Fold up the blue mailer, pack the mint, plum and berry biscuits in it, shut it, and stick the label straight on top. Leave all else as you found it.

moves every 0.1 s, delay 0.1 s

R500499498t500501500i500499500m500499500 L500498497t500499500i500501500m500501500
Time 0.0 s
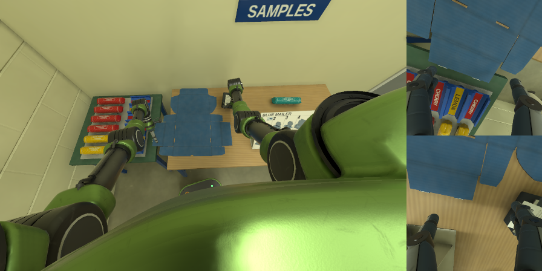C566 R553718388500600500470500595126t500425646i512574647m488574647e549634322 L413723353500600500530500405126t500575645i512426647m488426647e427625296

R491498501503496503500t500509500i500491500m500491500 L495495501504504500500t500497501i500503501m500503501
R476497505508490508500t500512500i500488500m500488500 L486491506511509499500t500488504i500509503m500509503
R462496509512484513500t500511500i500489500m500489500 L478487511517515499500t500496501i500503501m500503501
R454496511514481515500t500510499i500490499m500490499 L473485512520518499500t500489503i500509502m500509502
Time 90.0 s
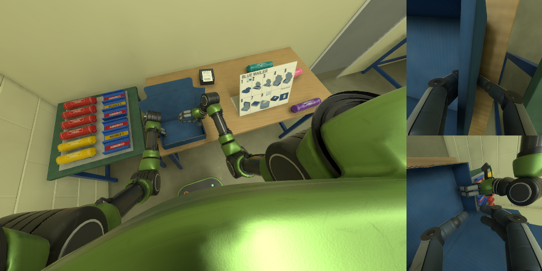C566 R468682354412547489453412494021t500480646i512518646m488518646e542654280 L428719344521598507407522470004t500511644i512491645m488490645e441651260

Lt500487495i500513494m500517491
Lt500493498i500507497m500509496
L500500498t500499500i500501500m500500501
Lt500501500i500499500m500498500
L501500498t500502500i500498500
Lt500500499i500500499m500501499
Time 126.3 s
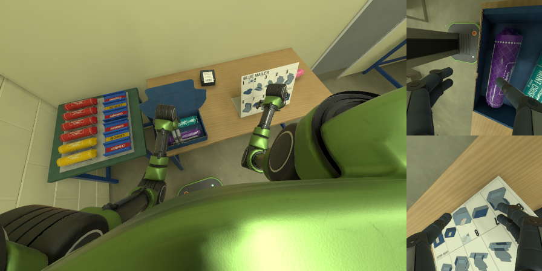C566 R608685377492594533411479540084t500449645i512549647m488550646e562651290 L463690326518593469476535591076t500547645i512454646m488454647e446655244

R556495490493531514500i500501500 L493499462509500498500
R556495490493532513500i500501500 L492499462508500498500
R555495490493532513500i500501500 L492500463508500498500
R552495490493530513500 L492500465508500499500
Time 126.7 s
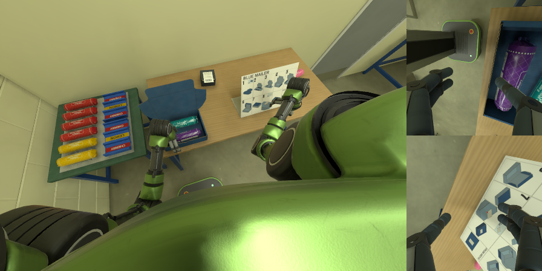C566 R625684374488595529432471568085t500448645i512550647m488550646e575644301 L460689315520595478476527593076t500547645i512454646m488454647e443656226

R537496493495521509500 L494500475
R519497495 L497499486503500500500
hold
hold
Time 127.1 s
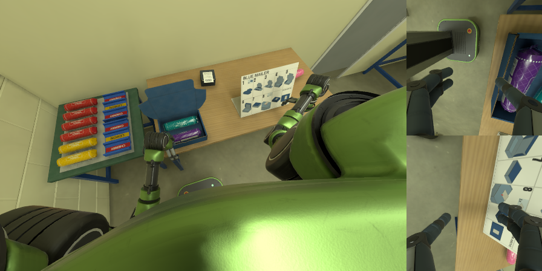C566 R637683372485595527453469583085t500448645i512551647m488550646e583638305 L459689308521597484476521595076t500547645i512454646m488454647e442656217

hold
hold
hold
L500500497
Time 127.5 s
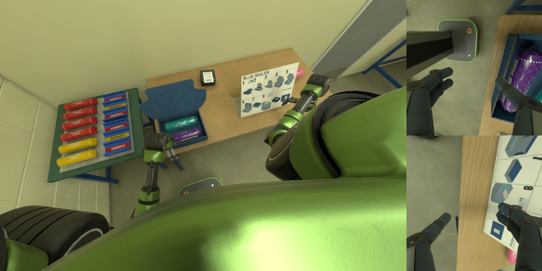C566 R637683372485595527453469583085t500448645i512551647m488550646e584638305 L459689307521596484476521595076t500547645i512454646m488454647e442656217

hold
hold
hold
hold
B502496500
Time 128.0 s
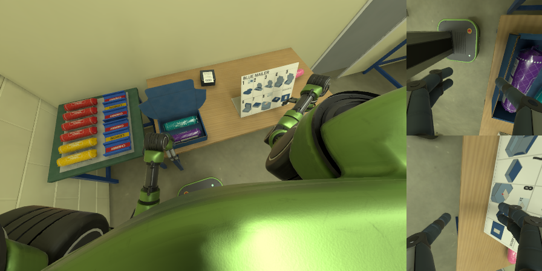C566 R637683372485595527453469583085t500448645i512551647m488550646e583638305 L459690307521596484476521595076t500547645i512454646m488454647e442656216

B506489500
R500499499 B511481500
B515474500
B520467500
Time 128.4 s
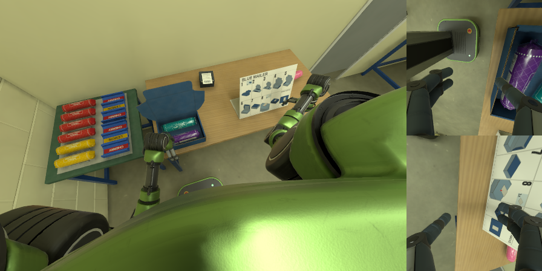C566 R637682373486595527453469583085t500448645i512551647m488550646e585638306 L459690308521596484476521595076t500547645i512454646m488454647e443656218

B524460500
B527454501
B529449501
B532445500
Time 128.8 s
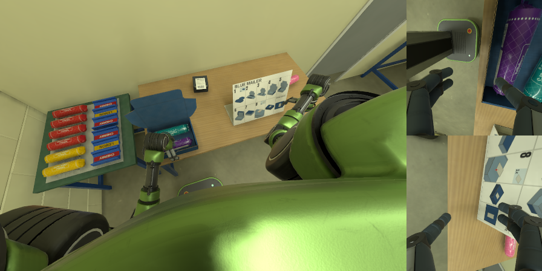C566 R637683372485595527453469583085t500448645i512551647m488550646e582638303 L459690307521596484476521595076t500547645i512454646m488454647e440656215

B534442500
B535440500
B536438501
B537437501
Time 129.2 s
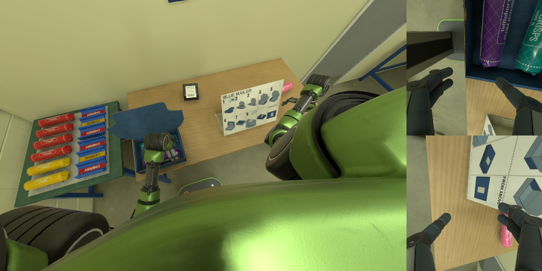C566 R637683372485595527453469583085t500448645i512551647m488550646e583638305 L459690307521596484476521595076t500547645i512454646m488454647e442656217

B536437500
B535439500
B534442500
B532445501
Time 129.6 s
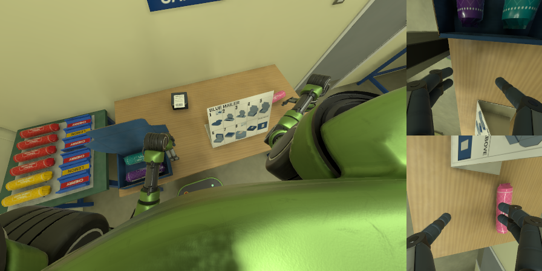C566 R636683372485595527453469583085t500448645i512551647m488550646e583638304 L459690307521597484476521595076t500547645i512454646m488454647e441656216

B529449500
B526455500
R499498498 B523461500
B520467501
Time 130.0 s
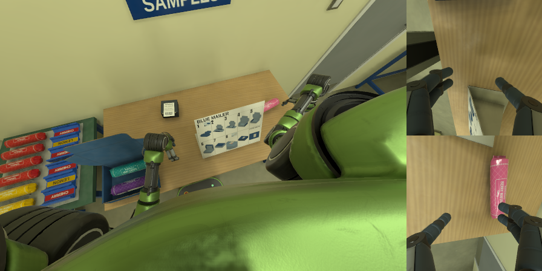C566 R636683372485595527453469583085t500448645i512551647m488550646e581638302 L458690306521596484476521595076t500547645i512454646m488454647e440655214

B515474500
B511482500
B506489500
hold
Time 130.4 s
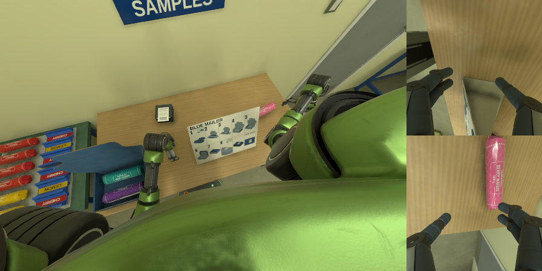C566 R636683371485595527453469583085t500448645i512551647m488550646e582638304 L458690306521596484476521595076t500547645i512454646m488454647e441655215

hold
hold
hold
hold
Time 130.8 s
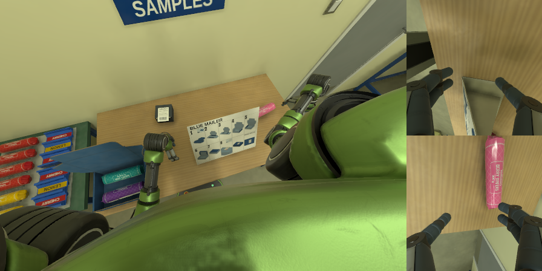C566 R637683372485595527453469583085t500448645i512551647m488550646e584638305 L459690307521596484476521595076t500547645i512454646m488454647e442656217

R484511512
R467520523
R452527531
R449528533
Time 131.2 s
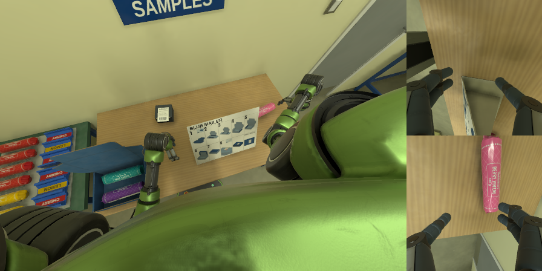C566 R628689378485595527453470583085t500448645i512551647m488550646e579639307 L459690307521597484476521595076t500547645i512454646m488454647e442656216

R448529533
R452528532
R466519522
R483509511
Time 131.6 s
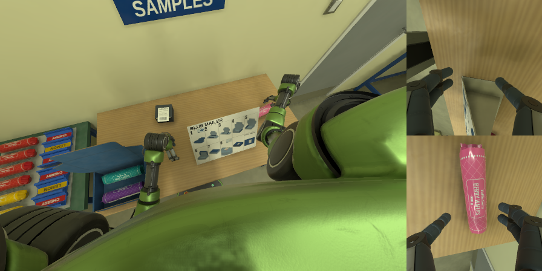C566 R612698389485595526453470583085t500448645i512551647m488550646e574638312 L459690307521596484476521595076t500547645i512454646m488454647e442656216

hold
R499499499
R499499498500500501500
hold
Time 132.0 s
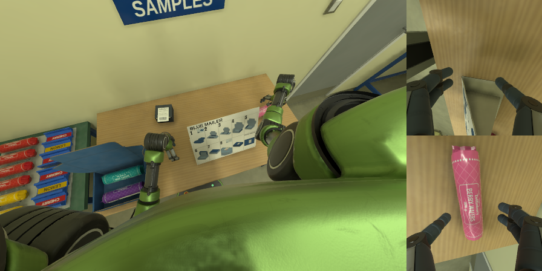C566 R611699390485595527453469583085t500448645i512551647m488550646e573638312 L459690307521597484476521595076t500547645i512454646m488454647e442656216

hold
R498511501i500499500
R497523503t500502500m500499500
R496533504t500505500i500497500m500496500
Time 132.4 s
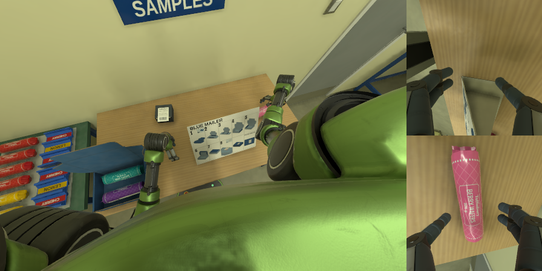C566 R611703391484595526453469583085t500449645i512550647m488550646e574637313 L459690307521596484476521595076t500547645i512454646m488454647e442656216

R496533504501501500500t500504500i500497500
R496528503t500504500i500497500
R497521501t500509500i500493500m500493500
R498511500t500502500i500499500m500499500
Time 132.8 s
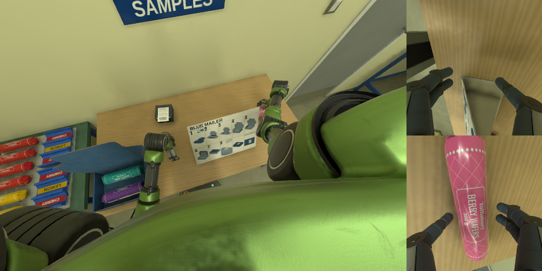C566 R609714392484595527454469583071t500456645i512545647m488545646e574635315 L459690307521596484476521595076t500547645i512454646m488454647e442656216

Rt500506500i500495500m500495500
Rt500500501
Rt500505500
Rt500502500i500497500m500497500
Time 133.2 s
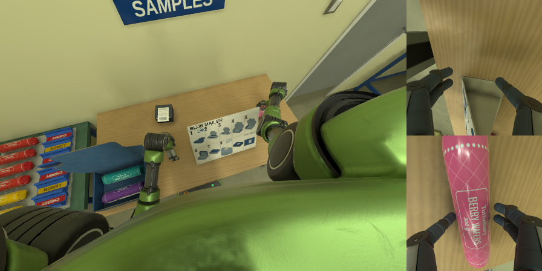C566 R609714392485595527454469583066t500459645i512542647m488542646e574635316 L459690307521596484476521595076t500547645i512454646m488454647e442656216

Rt500504500i500497500m500497500
Rt500509499i500493500m500493500
Rt500509499m500493500
Rt500512498i500491499m500491499
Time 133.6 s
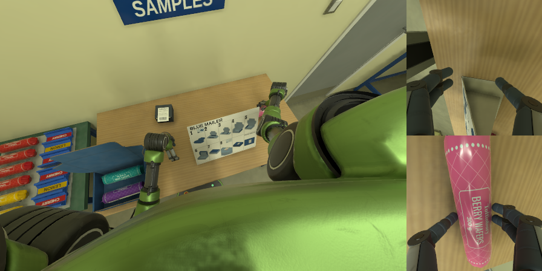C566 R609714392485595527454469583058t500463645i512538647m488538646e574635316 L459690307521596484476521595076t500547645i512454646m488454647e442656216

Rm500491499
Rt500511498i500491499m500490499
R499496499t500515497i500487498m500486498
R499485499 L499499498503500499500
R500471499t500516497 L499499498505500499500
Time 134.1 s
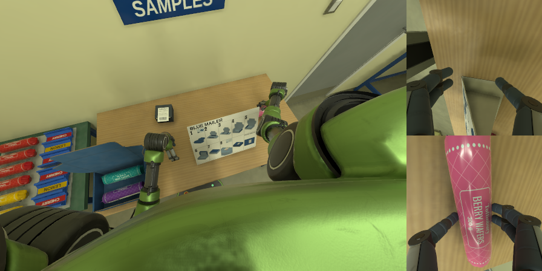C566 R609714392484595527454469583056t500464645i512537647m488537646e574635315 L459690307521597485476520595076t500547645i512454646m488454647e442655216

R500454499 L499499497507500499500
R501442497501497499500 L499500497507500499500
R502438490502487499500 L499500497507500499500
R504439483504476498500 L499500498507500498500
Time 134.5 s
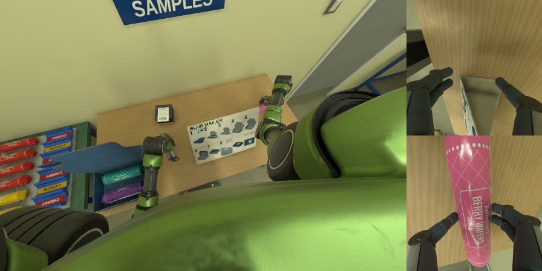C566 R610694391484595527447468579056t500464645i512537646m488537646e573638312 L459690307522597493477512596076t500547645i512454646m488454647e441655211

R503443477505469496500 L499499498507500498500
R499445474505466495500 L499499498508500498500
R492447472504465493500 L500500498508500499500
R487447471502465491500 L499500498508500499500
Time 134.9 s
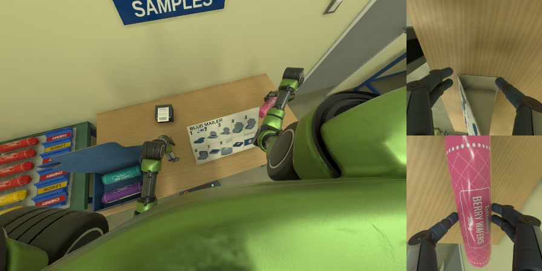C566 R610678384479594526422468554056t500464645i512537646m488537646e570643305 L459689307524597501477505597076t500547645i512454646m488454647e441653205

R481448471501465490500 L499500498507500498500
R478448471500466489500 L499500498507500498500
R474449471500466489500 L499500498507500498500
R471448471499466488500 L499499498508500499500
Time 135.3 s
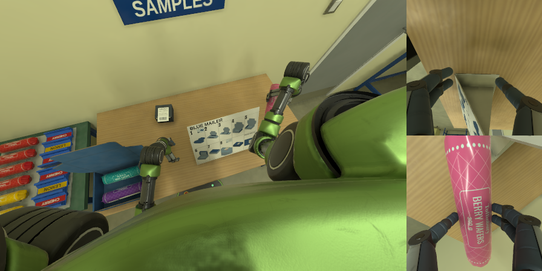C566 R603660374482597518404479518056t500464645i512537646m488537646e566647299 L459690307526596508477498597076t500547645i512454646m488454647e441652200

R469447472498466487500 L499499498508500499500
R469448475498468487500 L499500498507500499500
R478462483499477491500 L499500498505500499500
R488480491
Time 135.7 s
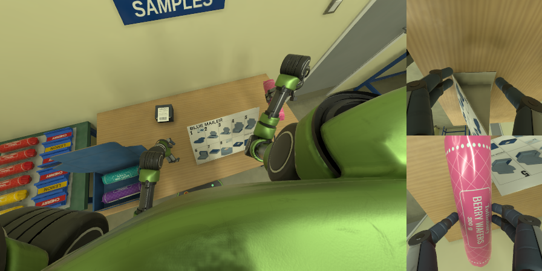C566 R594644366491599512402494481056t500464645i512537646m488537646e561648298 L459690307527595516477490597076t500547645i512454646m488454647e441650196

hold
R499498499500499500500
hold
hold
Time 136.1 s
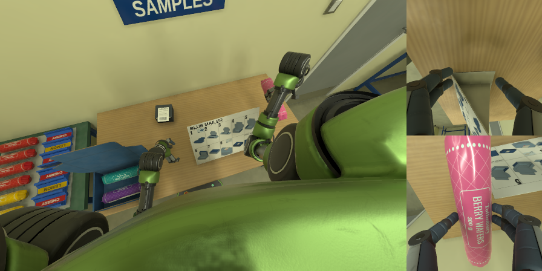C566 R593643365492599511403495478056t500464645i512537646m488537646e561648298 L459689307527595517477489597076t500547645i512454646m488454647e440650195

hold
B498504500
B494511500
L499500498 B489519500
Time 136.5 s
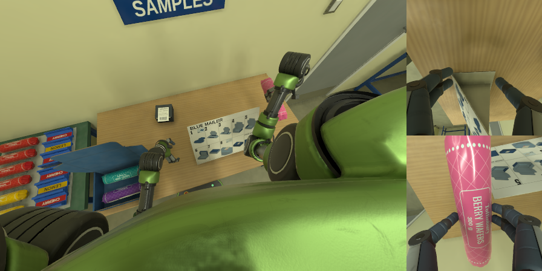C566 R592643365492599511403494478056t500464645i512537646m488537646e560648297 L458690306527595517477489597076t500547645i512454646m488454647e439650194

B484526500
B480533500
B476540499
R499498498 B473546499
